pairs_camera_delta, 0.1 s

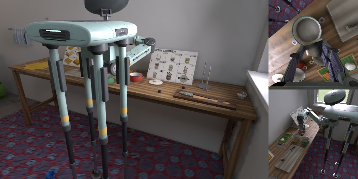R -228 -222 1489, -2 91 40, -53 -35 77, 49. Base. Camera 548, 2 -92 -40

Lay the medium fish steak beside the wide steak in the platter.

position x=+51 y=+6 z=-11 rotation rx=-0.6 ry=+4.1 rz=+1.8 grip=-4 | base forward=+0 left=+0 turn_left=+0.0
